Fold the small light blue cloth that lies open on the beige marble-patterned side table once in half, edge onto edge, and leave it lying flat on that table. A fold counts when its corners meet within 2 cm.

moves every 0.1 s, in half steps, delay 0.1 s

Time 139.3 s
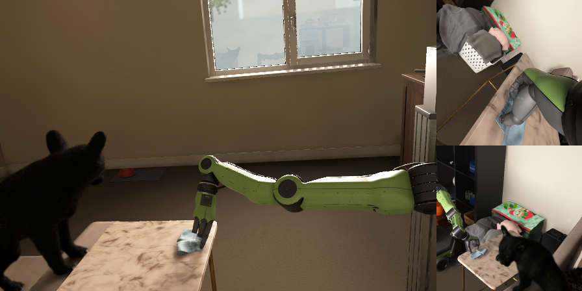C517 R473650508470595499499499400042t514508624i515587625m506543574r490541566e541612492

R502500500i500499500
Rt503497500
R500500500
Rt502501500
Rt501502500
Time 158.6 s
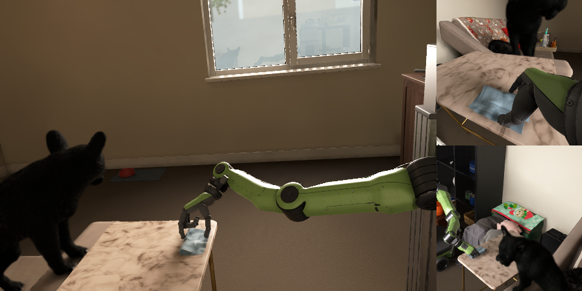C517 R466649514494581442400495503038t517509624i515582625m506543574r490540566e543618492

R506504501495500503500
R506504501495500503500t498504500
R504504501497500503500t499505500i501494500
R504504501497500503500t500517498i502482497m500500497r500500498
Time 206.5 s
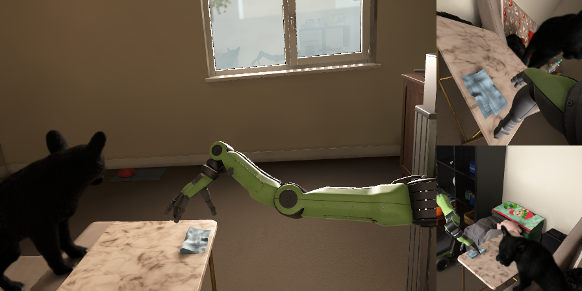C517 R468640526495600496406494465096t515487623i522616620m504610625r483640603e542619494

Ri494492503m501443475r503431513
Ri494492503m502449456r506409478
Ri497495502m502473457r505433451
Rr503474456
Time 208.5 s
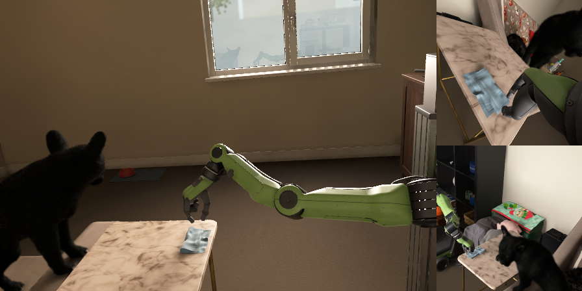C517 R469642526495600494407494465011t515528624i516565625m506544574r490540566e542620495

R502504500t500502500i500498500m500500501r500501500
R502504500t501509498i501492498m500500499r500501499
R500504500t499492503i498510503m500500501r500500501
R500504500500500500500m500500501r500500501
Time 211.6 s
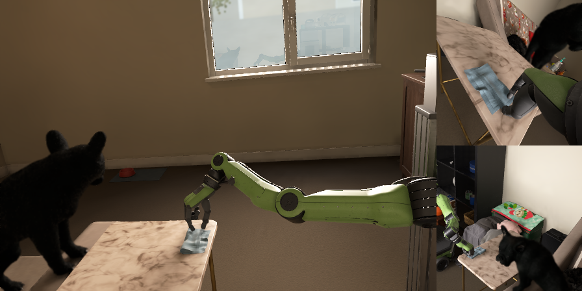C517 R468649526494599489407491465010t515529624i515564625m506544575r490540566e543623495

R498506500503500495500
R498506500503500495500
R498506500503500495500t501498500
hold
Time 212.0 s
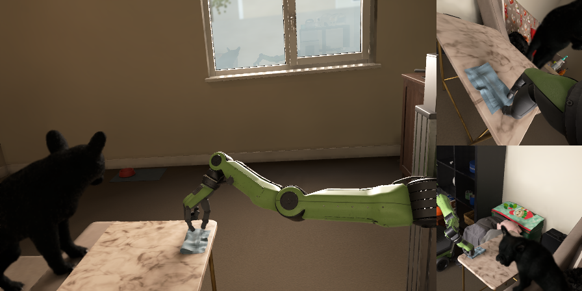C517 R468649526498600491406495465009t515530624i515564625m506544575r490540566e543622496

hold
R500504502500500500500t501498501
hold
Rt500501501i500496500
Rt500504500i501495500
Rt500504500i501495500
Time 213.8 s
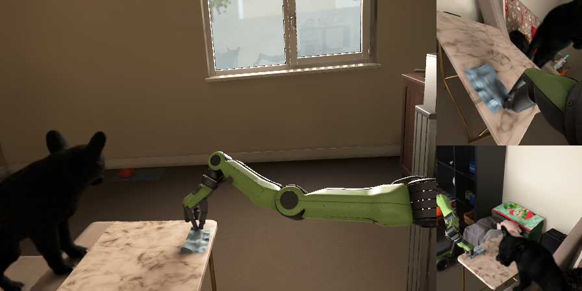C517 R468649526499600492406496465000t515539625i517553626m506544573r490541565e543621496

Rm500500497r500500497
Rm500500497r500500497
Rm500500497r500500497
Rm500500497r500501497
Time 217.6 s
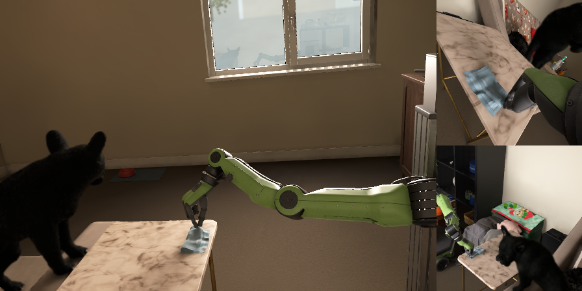C517 R468646525498600493406495465000t515539625i516553626m506545563r490543556e542620495

R496486499
R497488497
R498492498502500500500
hold
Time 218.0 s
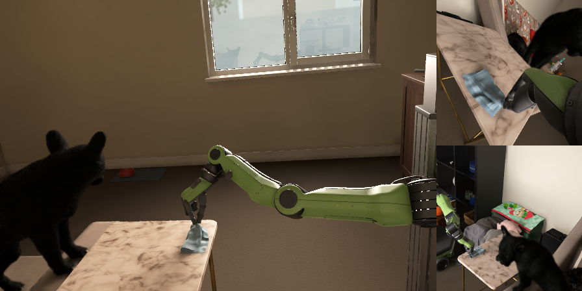C517 R467643525496600495406495465000t515539625i516553626m506545563r490543556e542619495

hold
R500500500
hold
hold
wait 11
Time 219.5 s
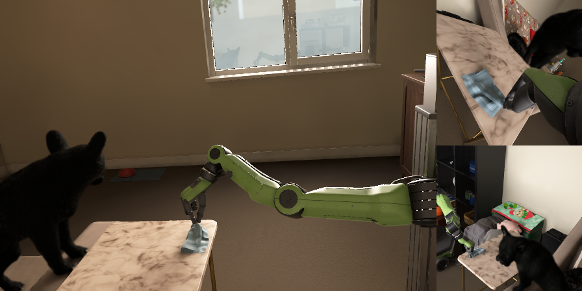C517 R467643525496600496407495465000t515539625i516553626m506545563r490543556e542619495

hold
hold
hold
hold
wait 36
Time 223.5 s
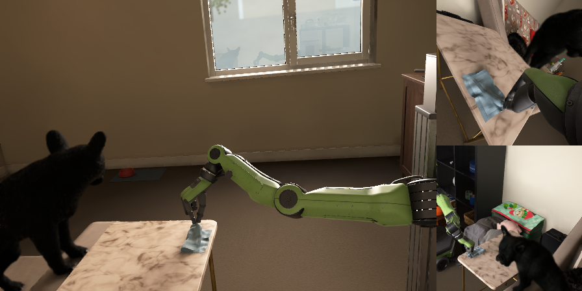C517 R467643525496600496407495465000t515539625i516553626m506545563r490543556e542619495

hold
hold
hold
hold
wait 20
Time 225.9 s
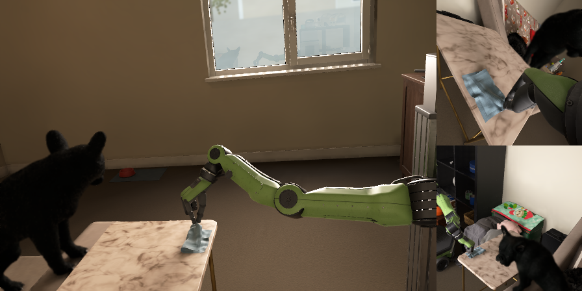C517 R467643525496600496407495465000t515539625i516553626m506545563r490543556e542619495

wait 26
R500498500
R502494500
R504488499
R506484499
R506486499
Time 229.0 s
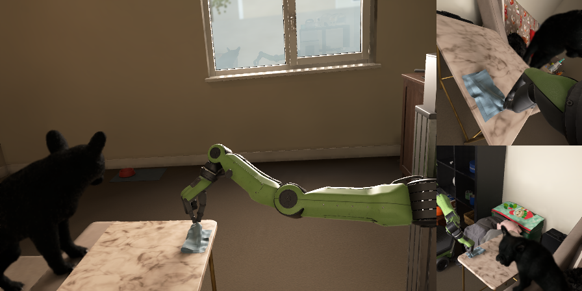C517 R468641525496600496406495465000t515539625i516553626m506545563r490543556e542619494

R509490498498500500500
R511494498497500497500
R513498499497500497500
R513502499495500497500
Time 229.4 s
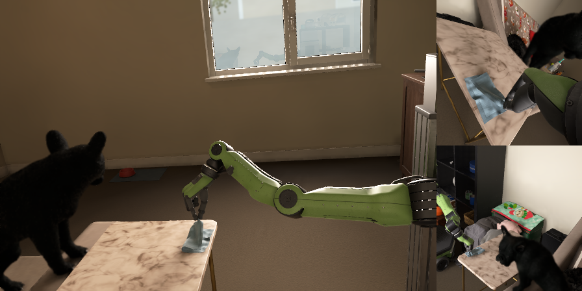C517 R469639525497600495406495465000t515539625i516553626m506545563r490543556e542618494

R513506497495498495500
R511508496495498495500
R511510498495500497500
R511510498495500497500
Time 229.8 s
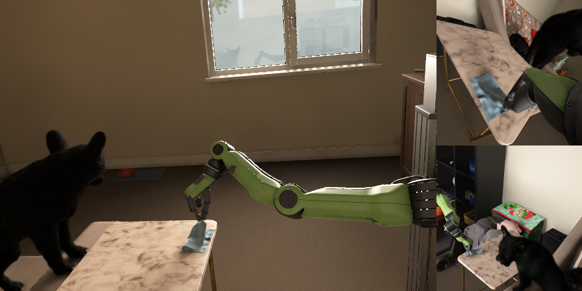C517 R472640524500600491407497464000t515539625i516553626m506545563r490543556e542619494

R509512498495498497500
R507510497497500497500
R502508498498500498500
hold
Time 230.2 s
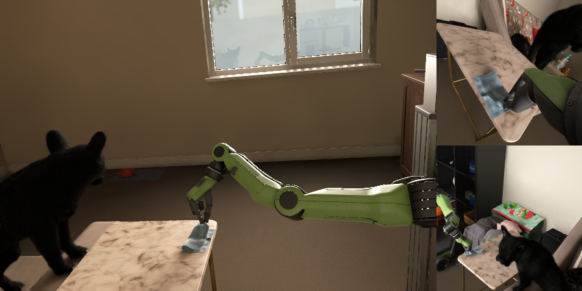C517 R474643524502599487407497464000t515539625i516553626m506545563r490543556e542620495

hold
R502498500
hold
hold
hold
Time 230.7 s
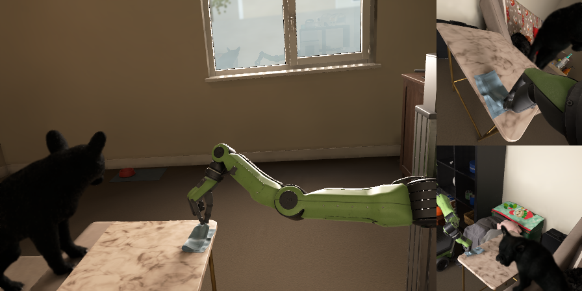C517 R474643524503599487407498464000t515539625i516553626m506545563r490543556e542620495

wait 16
R502504500498500500500
R504508501
R504512501496500499500
R502512500
R502512500498500498500
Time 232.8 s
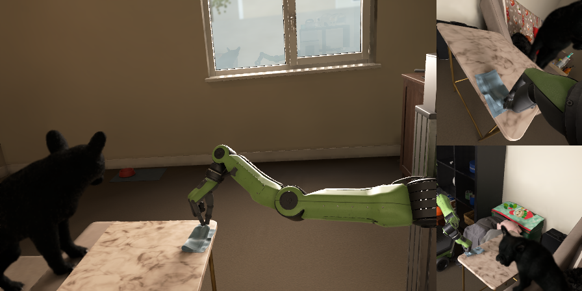C517 R474644524503599486407498464000t515539625i516553626m506545563r490543556e543621495

R502510500
R502510502498500500500
R502510502
hold
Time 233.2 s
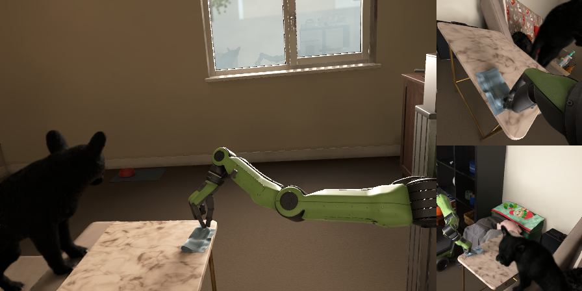C517 R475647524504599484407498464000t515539625i516553626m506545563r490543556e543622496

hold
hold
R500496498
R502494498
R504494499
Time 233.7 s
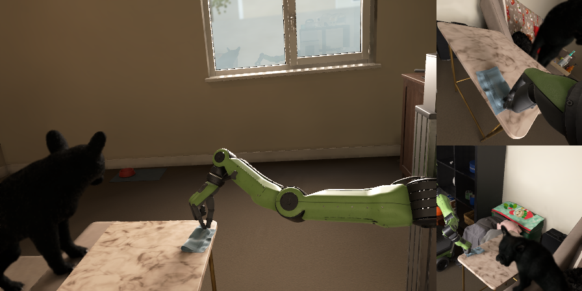C517 R475648524504599484407498464000t515539625i516553626m506545563r490543556e543622496

R506494499498500500500
R506496499
R506500499498500498500
R508502500498500498500
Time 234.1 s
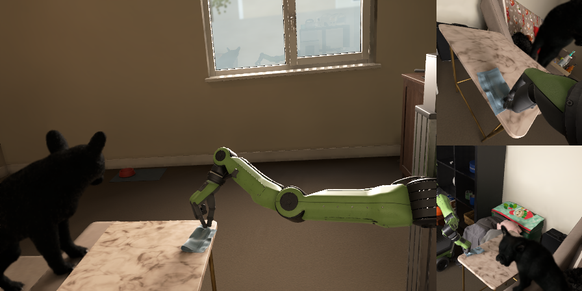C517 R476646524504598483407498464000t515539625i516553626m506545563r490543556e543622496

R506504499496500499500
R504504499
R502506500
hold
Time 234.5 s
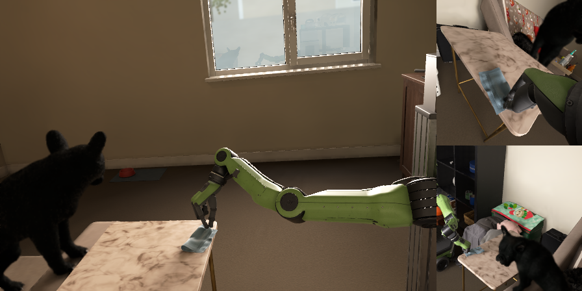C517 R477647524505598481407498464000t515539625i516553626m506545563r490543556e543623496

hold
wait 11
R504500501500500498500t501510497i502490497m500500501r500500501
Rt500500498i500501499m500499506r500499505
Rt500492499i498513500m500499509r500497507
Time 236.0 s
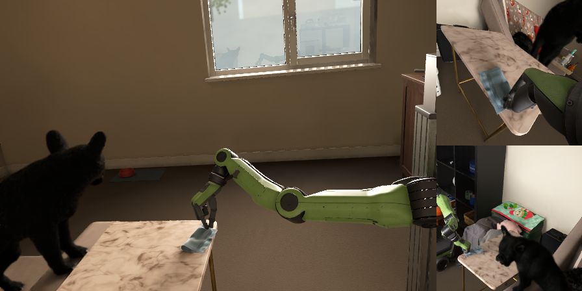C517 R477648524506598481407499464000t515539625i516553626m506545563r490543556e543623496

R504498501t500490499m500501507r500499506
R508496502500498498500i499512499m500500506r500499505
R508494502t500496500i500505499r500500504
R504492501m500499501
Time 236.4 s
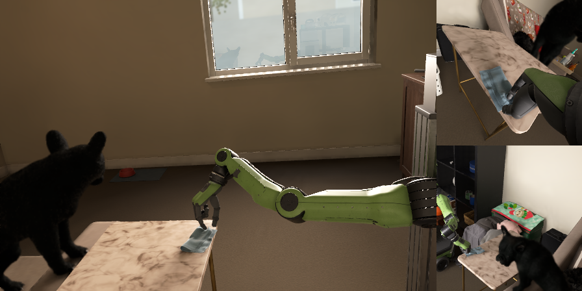C517 R478647524507598481407499463010t515529624i515564626m506545572r490541564e543623496

R504492501502500500500m500499500r500500501
R504490501
R502486500502500500500
R500482500504500501500
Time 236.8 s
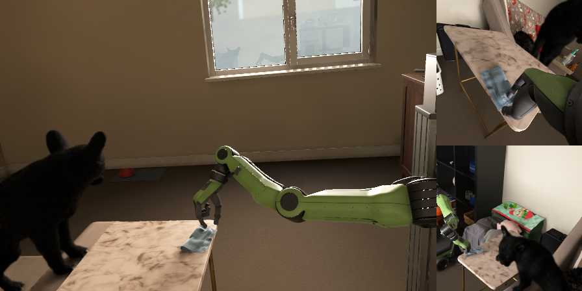C517 R479646525507598482407500463011t515528624i515566625m506543574r490541566e543623496

R502478500506498501500
R502476498506498501500
R502482498
hold
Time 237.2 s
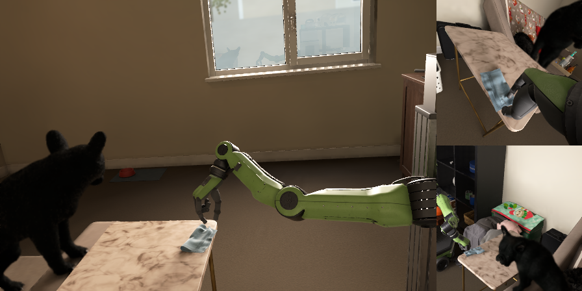C517 R479642525506599486407501462011t515528624i515566625m506543574r490541566e543621496

hold
hold
R503500503503500497500t500491500i499509500
R509500506506498493500t500482500i499518500
R511498507506496491500t500478500i500521500
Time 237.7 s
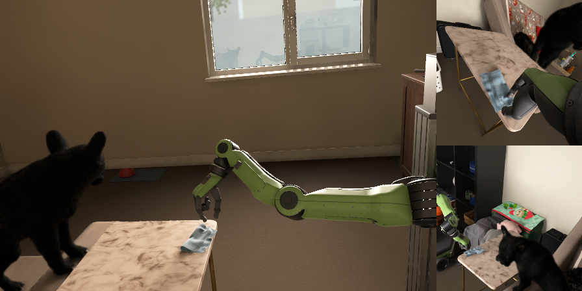C517 R479641525507599487407502462014t515526624i515568625m506543574r490541566e543621496

R511498505506496491500
R511498505506498491500
R511498507506498491500i500502500
R511498507506498491500
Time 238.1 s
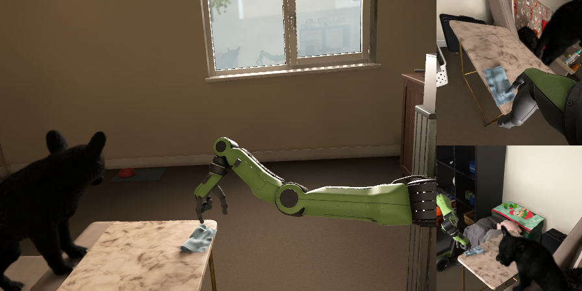C517 R482641526514599492409510460046t515505624i515588625m506543574r490541566e543619497

R511498505506496491500
R511500505506496491500
R509500506506498491500
R507502506504500493500
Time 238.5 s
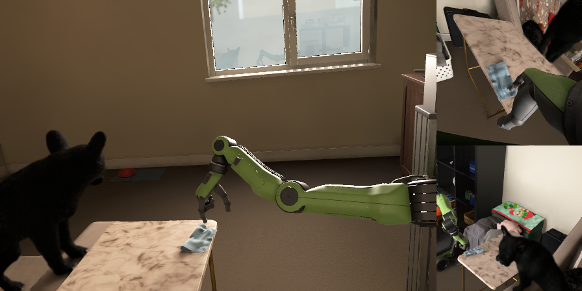C517 R485640527521598497411517459047t515504624i515589625m506543574r490541566e544617499

R505506503501500494500
R503510503
R500512500498500500500
R500508500
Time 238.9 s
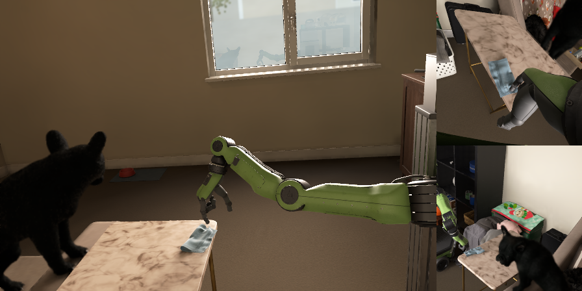C517 R486642528525597498411522459047t515504624i515589625m506543574r490541566e544617500

hold
R500500500500500500500
hold
hold
R502502500
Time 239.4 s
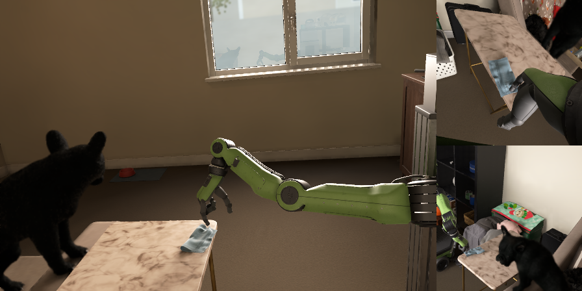C517 R486643528525597497412522459047t515504624i515589625m506543574r490541566e545617500

R502506500498500500500
R502510500
R502512500498498500500
R504512499497498497500
